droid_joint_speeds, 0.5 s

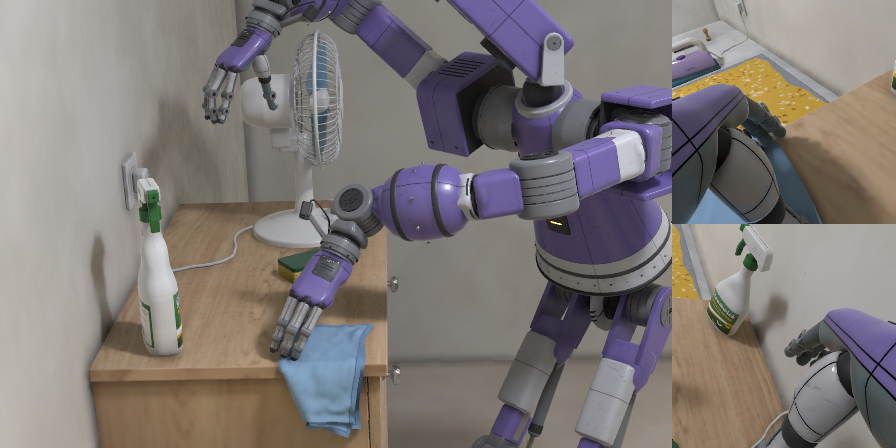R joints 11 130 36 93 113 -67 28, 517 -305 1252, 0 0 -100, 100 0 0, 96, tips 15 -12 123, 21 106 124, 4 106 125, -13 107 122. L joints 120 11 -103 76 49 -68 116, 674 -28 968, 25 -29 -92, -85 -52 -7, 88, tips 15 4 124, 22 -99 125, 4 -98 125, -12 -99 122. Torso joints 419. Camera 1671 1202 1693, -63 -70 -33, -73 68 -4

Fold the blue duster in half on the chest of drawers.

[0.00, 0.00, 0.00, 0.00, 0.00, 0.00, 0.00, 0.00, 0.000, 0.000, 0.000, 0.000, 0.000, 0.000, 0.000, 0.000, 0.000, 0.000, 0.000, 0.000, 0.00, 0.00, 0.00, 0.00, -0.01, 0.00, 0.00, 0.11, 0.000, 0.000, 0.000, 0.000, 0.000, 0.000, 0.000, 0.000, 0.000, 0.000, 0.000, -0.002, 0.000]
